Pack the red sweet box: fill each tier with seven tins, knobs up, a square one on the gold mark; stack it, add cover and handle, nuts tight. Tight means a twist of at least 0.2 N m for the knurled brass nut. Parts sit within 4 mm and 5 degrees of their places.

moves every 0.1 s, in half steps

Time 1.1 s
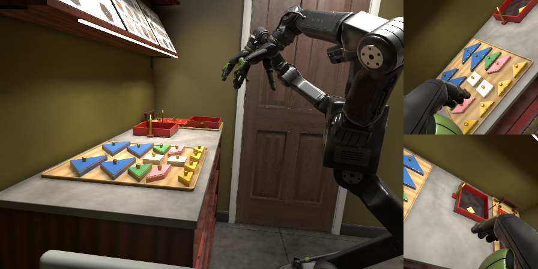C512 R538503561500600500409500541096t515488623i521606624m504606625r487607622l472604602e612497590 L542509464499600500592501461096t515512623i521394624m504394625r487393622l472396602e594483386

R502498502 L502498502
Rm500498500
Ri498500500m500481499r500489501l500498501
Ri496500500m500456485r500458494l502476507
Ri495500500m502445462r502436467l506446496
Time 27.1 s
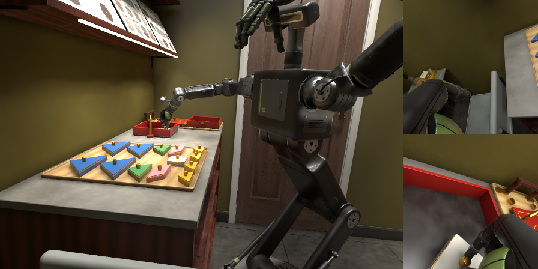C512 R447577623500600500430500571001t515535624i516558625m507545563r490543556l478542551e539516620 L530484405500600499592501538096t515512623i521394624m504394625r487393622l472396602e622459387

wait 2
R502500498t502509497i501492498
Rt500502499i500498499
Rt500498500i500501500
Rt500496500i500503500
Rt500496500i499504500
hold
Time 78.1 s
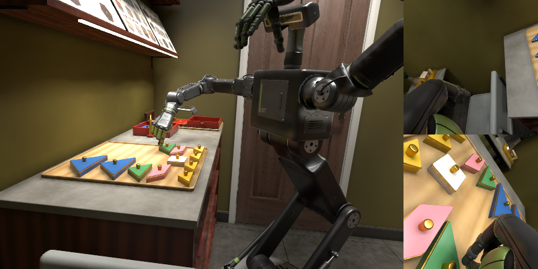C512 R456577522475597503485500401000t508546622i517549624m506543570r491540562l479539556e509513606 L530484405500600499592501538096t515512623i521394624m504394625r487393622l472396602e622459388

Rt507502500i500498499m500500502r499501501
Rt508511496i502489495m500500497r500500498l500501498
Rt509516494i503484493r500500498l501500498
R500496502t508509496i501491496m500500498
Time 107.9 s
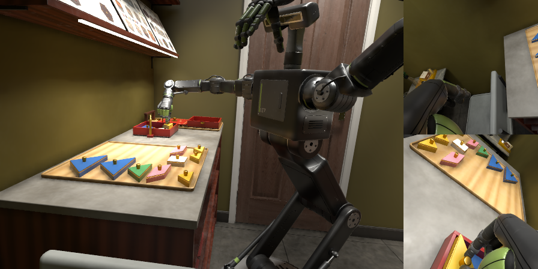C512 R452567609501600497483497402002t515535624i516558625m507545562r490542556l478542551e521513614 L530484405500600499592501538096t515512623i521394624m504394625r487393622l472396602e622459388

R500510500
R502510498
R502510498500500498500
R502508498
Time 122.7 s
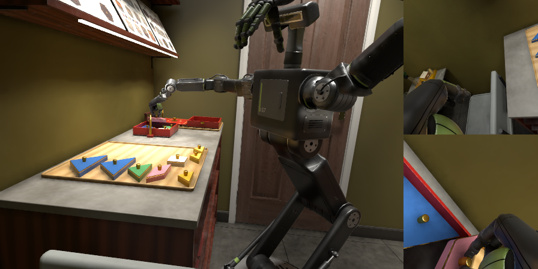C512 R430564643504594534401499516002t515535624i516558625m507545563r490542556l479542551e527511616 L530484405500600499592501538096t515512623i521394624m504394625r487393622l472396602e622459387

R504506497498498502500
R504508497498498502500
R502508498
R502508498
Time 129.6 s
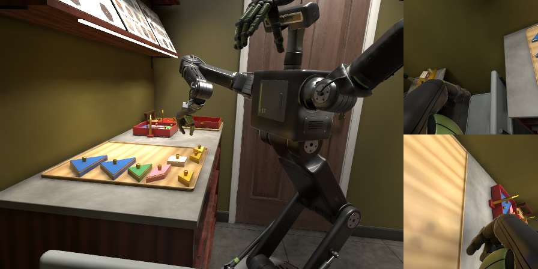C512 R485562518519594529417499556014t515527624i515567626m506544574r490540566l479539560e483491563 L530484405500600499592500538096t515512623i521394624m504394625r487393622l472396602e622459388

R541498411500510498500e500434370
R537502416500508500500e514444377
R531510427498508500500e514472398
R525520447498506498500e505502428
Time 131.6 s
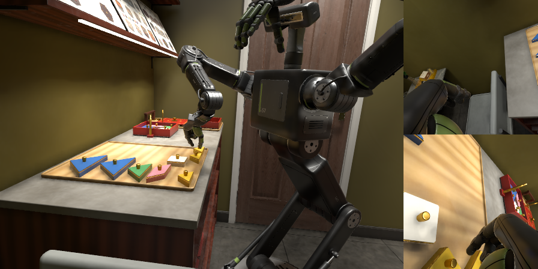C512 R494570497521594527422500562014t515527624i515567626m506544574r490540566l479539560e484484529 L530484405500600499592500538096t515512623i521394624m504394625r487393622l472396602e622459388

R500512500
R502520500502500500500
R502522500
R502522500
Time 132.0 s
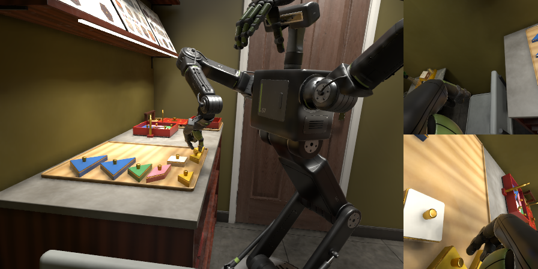C512 R494574497521594528422499562014t515527624i515567626m506544574r490540566l479539560e484487527 L530484405500600499592500538096t515512623i521394624m504394625r487393622l472396602e622459388

R500518502
R501512504
R501506504
R502502502
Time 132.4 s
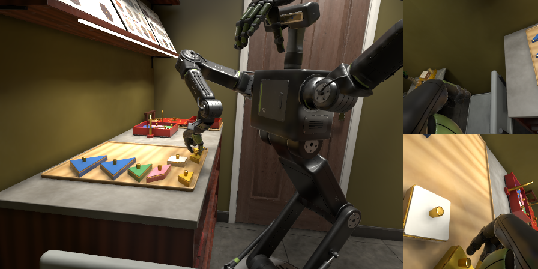C512 R494577497521594528422499562014t515527624i515567626m506544574r490540566l479539560e483489526 L530484405500600499592500538096t515512623i521394624m504394625r487393622l472396602e622459388

hold
hold
hold
Rt500504500i500494500
hold
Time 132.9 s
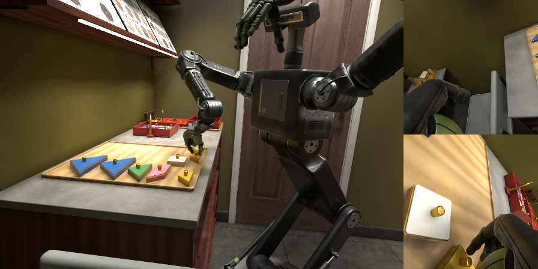C512 R494577496521594528422499562012t515527624i515566626m506544574r490540566l479539560e483489526 L530485405500600499592500538096t515512623i521394624m504394625r487393622l472396602e622459388

Ri501494500
Rt500503501i501494500
Rt500503501i501494500
Rt500504500i501494500
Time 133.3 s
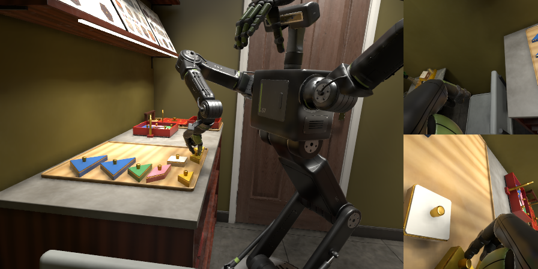C512 R494577496521594528422499562005t515531625i516558626m506544574r490540566l479539560e483489526 L530484405500600499592500538096t515512623i521394624m504394625r487393622l472396602e622459388

Rt500502499i500497499
Rt501506498i501494498l500500499
Rt501510497i502490496m500500497r500500497l500500497
Rt501513496i502488495l501500497
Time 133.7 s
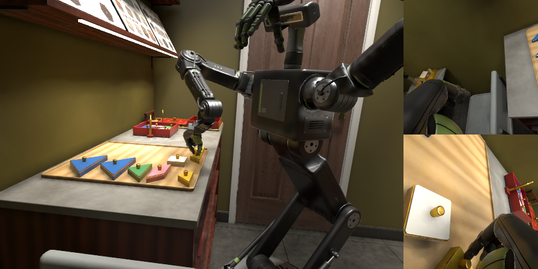C512 R494577496521594528422499562003t515532624i516557626m506544574r490540565l479539559e483489526 L530485405500600499592500538096t515512623i521394624m504394625r487393622l472396602e622459388

Rm500500497r500500497
Ri501489496m500500497r500500497l501501497
Rm500500497
Rm500500497r500500497
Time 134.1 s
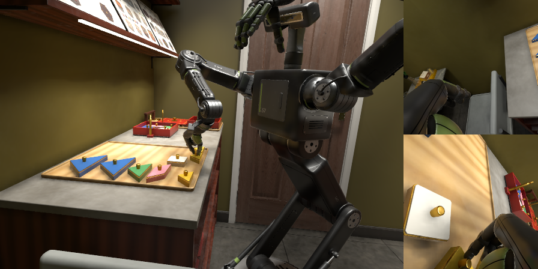C512 R494577496521594528422499562002t515533624i516557625m506544569r490540561l479540555e483489526 L530485405500600499592500538096t515512623i521394624m504394625r487393622l472396602e622459388

Ri502488496m500500497r500500497l500500498
hold
Rm500500497r500501497l500500498
hold
Rm500500497l500501499
hold
Rm500501498r499501499l500501499
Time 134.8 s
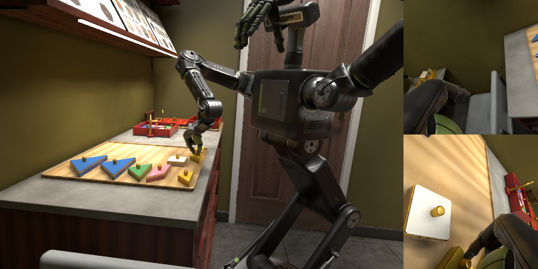C512 R494577496521594528422499562002t515533624i516556626m507544564r490541557l479541552e483489526 L530484405500600499592500538096t515512623i521394624m504394625r487393622l472396602e622459388

R501492504
R501480504498500500500
R499464504
R497448505
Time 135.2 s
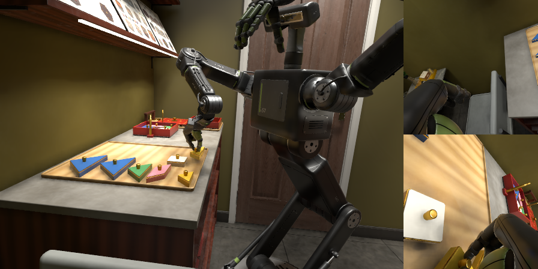C512 R494572497521594527422500562003t515533624i516556626m507545563r490542556l478541551e483487528 L530485405500600499592500538096t515512623i521394624m504394625r487393622l472396602e622459388

R484438513500496500500
R468432524500488498500
R452432537500484498500
R443432545500482500500e517460580
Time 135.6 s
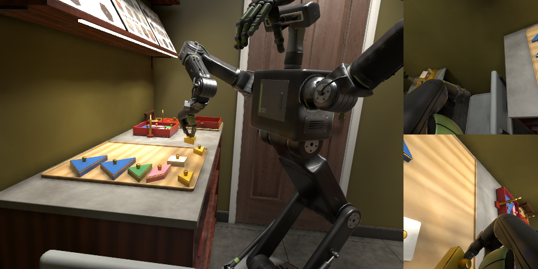C512 R486558502519594528417501555003t515533624i516556626m507545563r490542556l478541551e485478539 L530484405500600499592500538096t515512623i521394624m504394625r487393622l472396602e622459388

R440434550500480502500e521464582
R440436550500478502500
R441440554500478500500
R439446558500476500500
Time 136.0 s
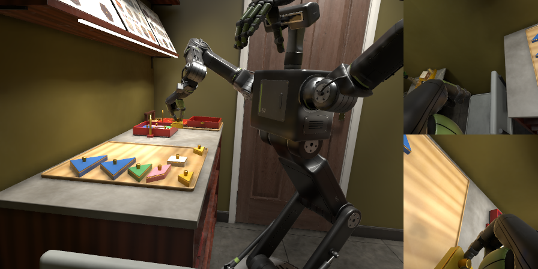C512 R474546511515594530410500543003t515533624i516556626m507545563r490542556l478541551e490473558 L530484405500600499592500538096t515512623i521394624m504394625r487393622l472396602e622459388

R437460565500474502500
R434480571500472502500e527516591
R435494575500470500500e529526592
R435496579500470500500e532540594
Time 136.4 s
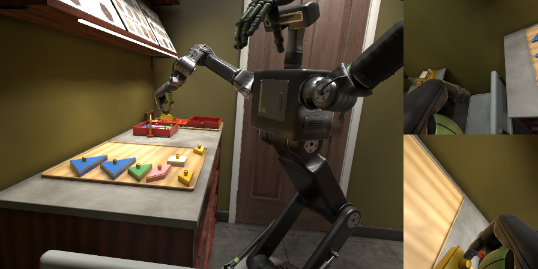C512 R460541526509594533403501524003t515533624i516556626m507545563r490542556l478541551e496476578 L530484405500600499592500538096t515512623i521394624m504394625r487393622l472396602e622459387

R440498580500470502500e534562595
R444500583500468502500e538578595
R449502587500468502500e545580587
R454500590500468502500
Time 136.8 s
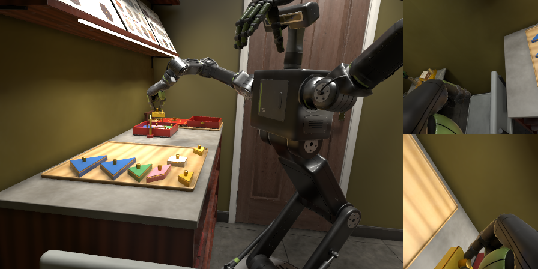C512 R445541546500594534400500498003t515533624i516556626m507545563r490542556l478541551e504491598 L530484405500600499592501538096t515512623i521394624m504394625r487393622l472396602e622459387

R458500593500468502500
R462496592500468502500
R467498596500470502500
R473498596500470502500
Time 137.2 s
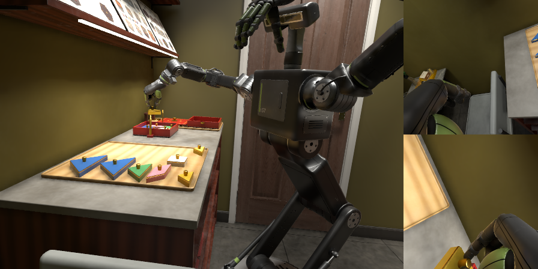C512 R437541567492594532403500476003t515533624i516556626m507545563r490542556l478541551e517504610 L530484405500600499592501538096t515512623i521394624m504394625r487393622l472396602e622459387

R477498598500468500500
R482498599500468500500
R486496600500470502500
R490496599502470502500
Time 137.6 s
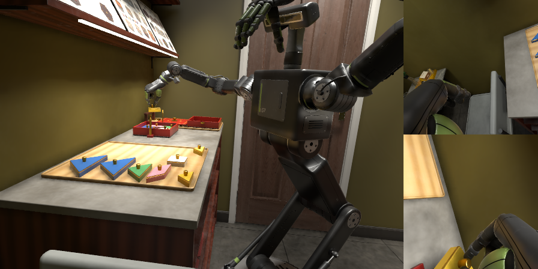C512 R433541589484594529411499454003t515533624i516556626m507545563r490542556l478541551e527514616 L530484405500600499592501538096t515512623i521394624m504394625r487393622l472396602e622459387

R496496598502470502500e521530506
R500498600502470502500e513524504
R502508599500472500500e509516502
R505526593502474500500
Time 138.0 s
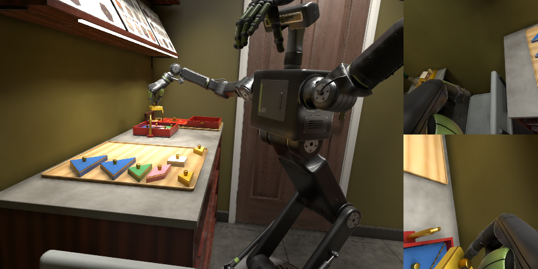C512 R432542608479594525421499438003t515533624i516556626m507545563r490542556l478541551e530519617 L530484405500600499592501538096t515512623i521394624m504394625r487393622l472396602e622459388

R507548582502478500500
R509564570502480500500
R509570557502484502500
R509564549502486502500
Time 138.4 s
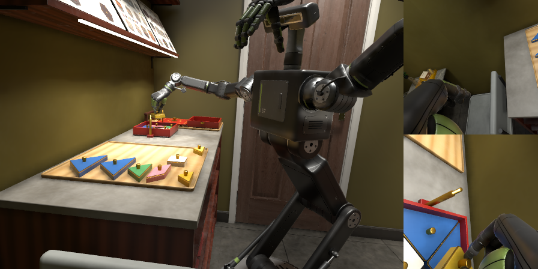C512 R434555624475594523431499427003t515533624i516556626m507545563r490542556l478541551e532521617 L530484405500600499592501538096t515512623i521394624m504394625r487393622l472396602e622459388

R507554539502490500500
R505542526500492500500
R505530513
R503518508e498490500
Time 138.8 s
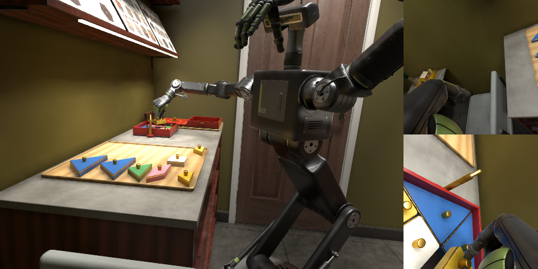C512 R435566630474594521436499423003t515533624i516556626m507545563r490542556l478541551e531520617 L530484405500600499592501538096t515512623i521394624m504394625r487393622l472396602e622459388

R502508502
R500500498
R502500498500498500500
hold
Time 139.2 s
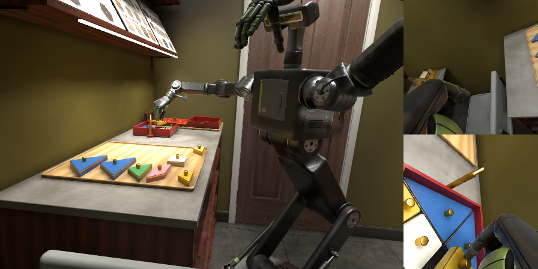C512 R435567631474594521436499423003t515533624i516556626m507545563r490542556l478541551e530519617 L530484405500600499592501538096t515512623i521394624m504394625r487393622l472396602e622459387

hold
R500496498
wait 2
R499500496500498502500
R499504496499498504500
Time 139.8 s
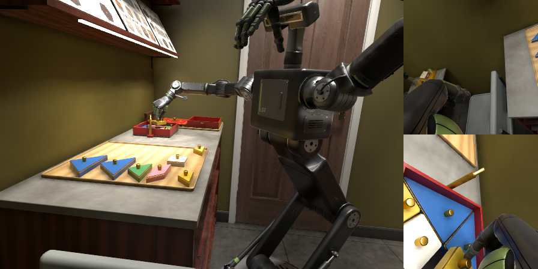C512 R435567630472594520437498422003t515533624i516556626m507545563r490542556l478541551e530519617 L530484405500600499592501538096t515512623i521394624m504394625r487393622l472396602e622459387

R501506496497498507500
R501508496
R502510498498498502500e500492502
R500508498
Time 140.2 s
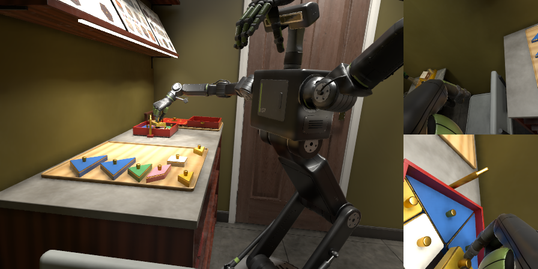C512 R435569630470593519438495421003t515533624i516556626m507545563r490542556l478541551e531519617 L530484405500600499592501538096t515512623i521394624m504394625r487393622l472396602e622459387

R502508498
R499502496
R502502498
hold
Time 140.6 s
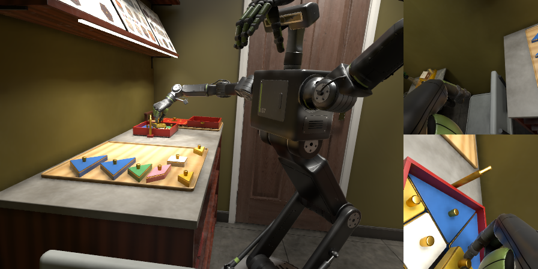C512 R435570630469593518438495421003t515533624i516556626m507545563r490542556l478541551e531518617 L530484405500600499592501538096t515512623i521394624m504394625r487393622l472396602e622459388

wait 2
R500498498
hold
R502496498502502498500
R502498498
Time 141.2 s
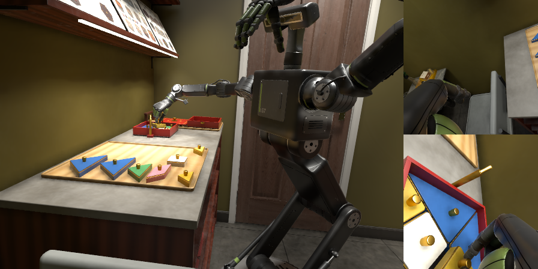C512 R435571630470594519438496422003t515533624i516556626m507545563r490542556l478541551e531518617 L530484405500600499592501538096t515512623i521394624m504394625r487393622l472396602e622459388

R502502498502502498500
R502506498
R502508498
R500508498
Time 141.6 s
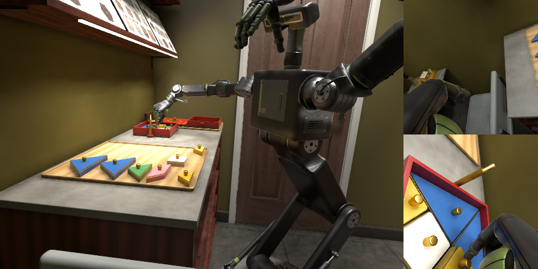C512 R435572630471594520437497422003t515533624i516556626m507545563r490542556l478541551e531518617 L530484405500600499592501538096t515512623i521394624m504394625r487393622l472396602e622459388

R500508498
R500508498e496490499
R502508498
R502504498
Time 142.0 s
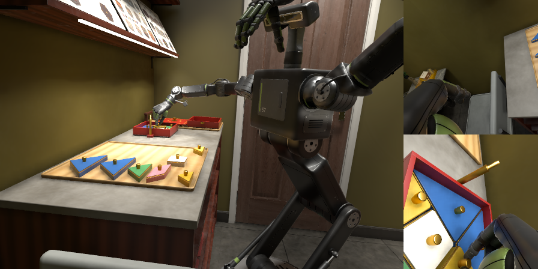C512 R435574630471594520437497422003t515533624i516556626m507545563r490542556l478541551e530517617 L530484405500600499592501538096t515512623i521394624m504394625r487393622l472396602e622458387

R502502498
R502500500
R502502498
R502502498
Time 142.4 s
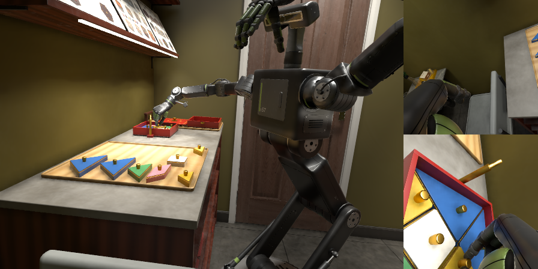C512 R435576630471594520437497422003t515533624i516556626m507545563r490542556l478541551e530517617 L530484405500600499592501538096t515512623i521394624m504394625r487393622l472396602e622458387

hold
R500500498
hold
R502500498
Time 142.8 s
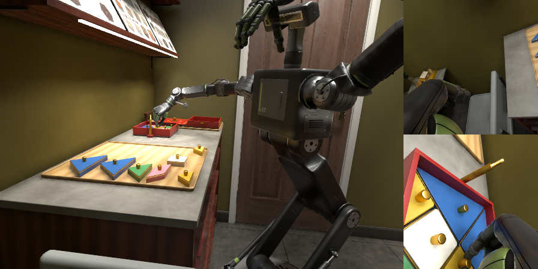C512 R435576630471594520437497422003t515533624i516556626m507545563r490542556l478541551e530517617 L530484405500600499592501538096t515512623i521394624m504394625r487393622l472396602e622458387

R502500498
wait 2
Rt501507498i502492497r500501500
Rt500502500i500498500r500501500
Rt500498500i500502500r500499500
Rt500497500i499504500r500499500
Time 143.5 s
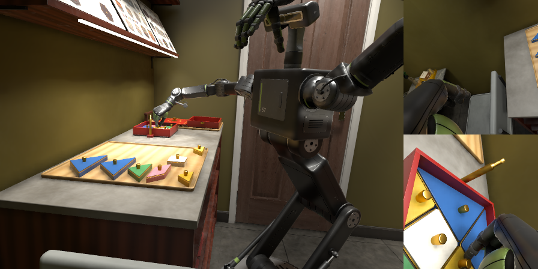C512 R435576630471594520437497422004t515532624i516557626m507545563r490543556l478541551e530517617 L530484405500600499592501538096t515512623i521394624m504394625r487393622l472396602e622458387

Rt500497500
hold
Rt500501500i499503500m500500502r500499502l500499502
Rm500498506r500499506l500498505
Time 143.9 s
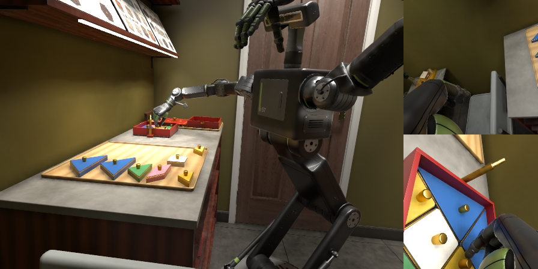C512 R435577630471594520437497422008t515530624i515561626m507545564r490541557l478541552e530517617 L530484405500600499592501538096t515512623i521394624m504394625r487393622l472396602e622458387

Ri500502500m500499504
Rm500499507
Rr500500502l501500502
Rm499500505r500500502
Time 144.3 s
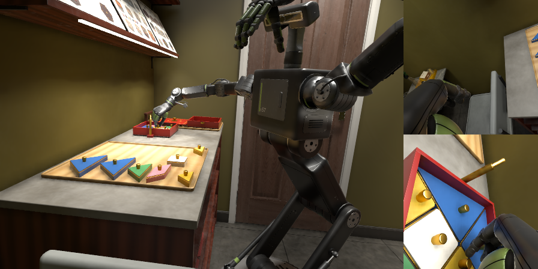C512 R435577630471594520437497422007t515531624i515563626m507543571r490540562l478539556e530517617 L530484405500600499592501538096t515512623i521394624m504394625r487393622l472396602e622458387

Rr500500502l500500502
Rr500500502l500500502
Rm500500501
R501498496r500500501
R501498494
hold
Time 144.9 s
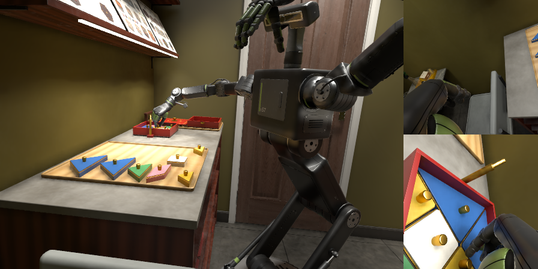C512 R435577630471594520437497422008t515531624i516563626m506543573r490540565l479539559e530517617 L530484405500600499592501538096t515512623i521394624m504394625r487393622l472396602e622458387

hold
hold
R499484496502500498500t500496500i499504500
R499470494503500495500t500495500r500500501
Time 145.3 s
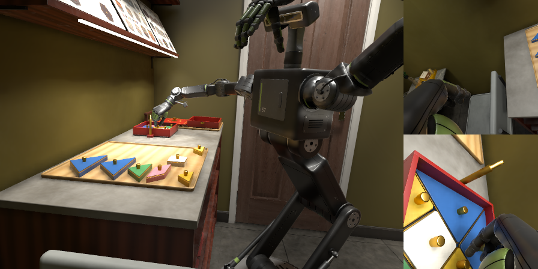C512 R435575629472594520437498422010t515529624i515564626m506543574r490540565l479539559e530517617 L530484406500600499592501538096t515512623i521394624m504394625r487393622l472396602e622458387

R500456488t500497500m500500501l500500501
R502446477502502500500
R502440455500504500500
R501438437500506498500
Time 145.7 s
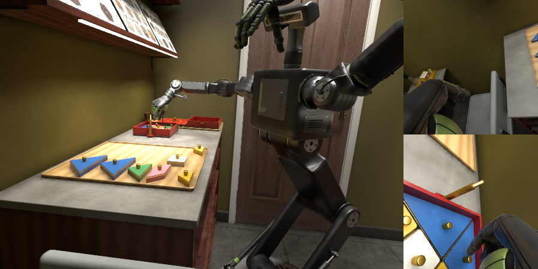C512 R435564623474594522436499424013t515527624i515566626m506543575r490540566l479539560e533518618 L530484405500600499592501538096t515512623i521394624m504394625r487393622l472396602e622458387

R499438427500508498500
R500436421500508498500
R501434418500508498500
R506436420498506498500
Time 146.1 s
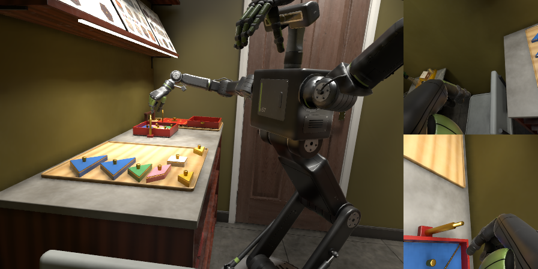C512 R435550606476594523431500428013t515527624i515566626m506543575r490540566l479539560e534517618 L530484405500600499592501538096t515512623i521394624m504394625r487393622l472396602e622458387

R505438418498506500500
R507444415498508500500
R509460407498510498500
R512478400500510498500
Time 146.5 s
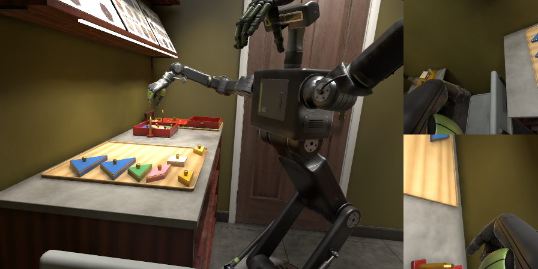C512 R437540588478595523427500432013t515527624i515566626m506543575r490540566l479539560e532515618 L530484405500600499592501538096t515512623i521394624m504394625r487393622l472396602e622458387

R516490397500510498500
R520496397498510498500
R522498398498508498500
R524500400498508498500
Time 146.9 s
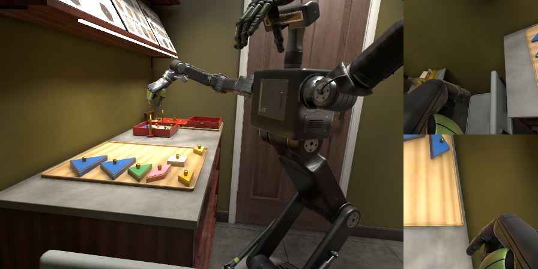C512 R441540566480595524422500437013t515527624i515566626m506543575r490540566l479539560e526512616 L530484405500600499592501538096t515512623i521394624m504394625r487393622l472396602e622458387

R525498402498510498500
R527498402498510498500
R529498401498510498500
R531498403498510498500
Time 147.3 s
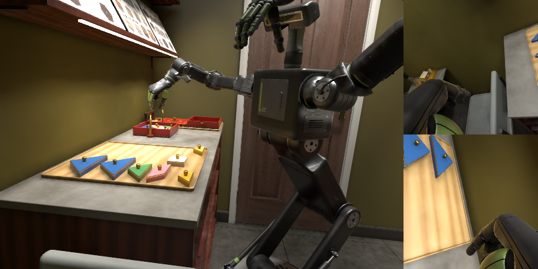C512 R447540545483596524418500443013t515527624i515566626m506543575r490540566l479539560e517508611 L530484405500600499592501538096t515512623i521394624m504394625r487393622l472396602e622458387

R533498404498510498500e446466459
R535498404498510498500
R538496408498510500500
R542498409498510498500
